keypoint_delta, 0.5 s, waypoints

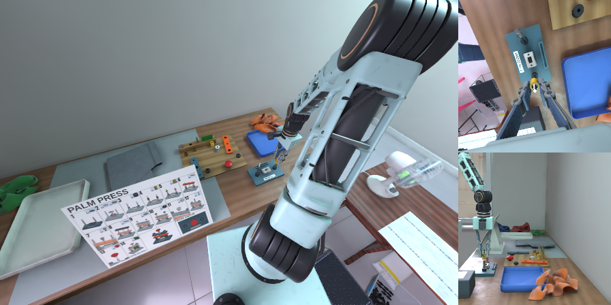R 252 620 467, 0 100 0, -39 0 92, 21. Base. Camera 736, 0 78 63, 100 0 0

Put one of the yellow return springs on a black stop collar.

R500514499492501519508501481
